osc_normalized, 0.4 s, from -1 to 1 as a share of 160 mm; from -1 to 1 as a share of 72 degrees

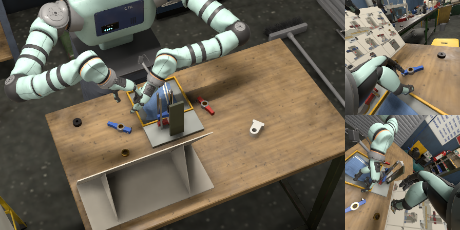R 479 -111 230, -1 0 -100, 37 93 -1, 40, tips 13 13 104, 18 65 106, 4 66 105. L 391 -64 74, -30 -41 -86, -81 58 0, 26, tips 13 -13 104, 13 -66 105, 5 -36 62. Base. Camera 1533 -394 1549, -56 24 -79, 40 92 -1

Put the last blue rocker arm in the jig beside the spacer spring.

[0.108, 0.040, 0.239, -0.002, -0.004, -0.221, -0.01, 0.000, 0.000, 0.000, 0.000, 0.000, 0.000, 0.000, 0.000, 0.000, 0.222, -0.233, -0.093, 0.005, -0.003, 0.064, 0.37, 0.000, 0.000, 0.000, 0.000, 0.000, 0.000, 0.000, 0.000, 0.000, 0.000, 0.000, 0.000]
